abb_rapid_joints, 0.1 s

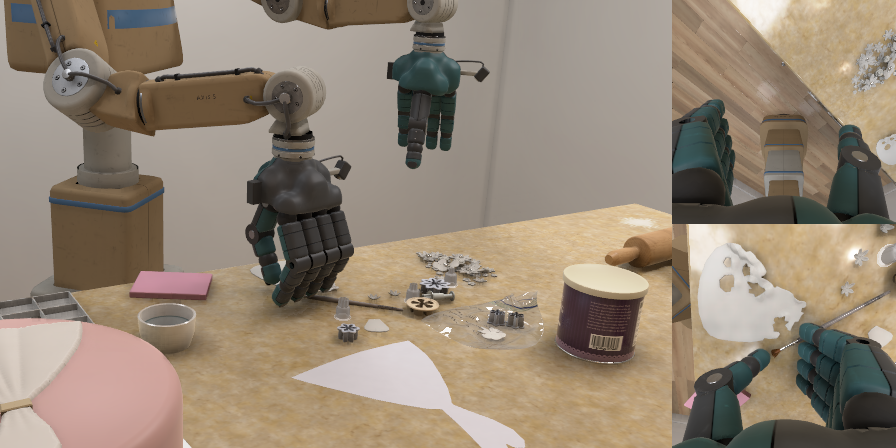R joints 25 34 73 33 -99 30, 534 -460 35, 0 1 -100, 85 -53 0, 40, tips 0 -34 180, 43 31 184, 14 31 184, -14 31 184, -43 31 184. L joints 70 -7 32 8 -97 114, 664 -9 156, 0 0 -100, 0 -100 0, 156, tips 0 97 180, 43 -93 183, 14 -93 183, -14 -93 183, -43 -93 183. Torso joints 691. Camera 815 -1515 456, -19 94 -30, 97 22 6
T_ROB_R: MoveAbsJ [25.1,34.4,72.9,33.4,-99.3,29.6], vmax, fine, tool0;
T_ROB_R: g_MoveTo 39.8;
T_ROB_R: Set_thumb [0.0,-34.2,180.1];
T_ROB_R: Set_index [42.7,31.4,183.6];
T_ROB_R: Set_middle [14.2,31.4,183.6];
T_ROB_R: Set_ring [-14.2,31.4,183.6];
T_ROB_R: Set_little [-42.7,31.4,183.6];
T_ROB_L: MoveAbsJ [70.1,-7.1,32.1,7.8,-96.8,114.1], vmax, fine, tool0;
T_ROB_L: g_MoveTo 156.4;
T_ROB_L: Set_thumb [0.0,96.6,180.2];
T_ROB_L: Set_index [42.7,-93.4,183.4];
T_ROB_L: Set_middle [14.2,-93.4,183.4];
T_ROB_L: Set_ring [-14.2,-93.4,183.4];
T_ROB_L: Set_little [-42.7,-93.4,183.4];
Set_torso [691.4];

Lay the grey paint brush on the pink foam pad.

T_ROB_R: MoveAbsJ [24.9,34.0,72.6,32.7,-98.8,29.4], vmax, fine, tool0;
T_ROB_R: g_MoveTo 40.5;
T_ROB_R: Set_thumb [0.0,-34.3,179.8];
T_ROB_R: Set_index [42.7,31.3,183.2];
T_ROB_R: Set_middle [14.2,31.3,183.2];
T_ROB_R: Set_ring [-14.2,31.3,183.2];
T_ROB_R: Set_little [-42.7,31.3,183.2];
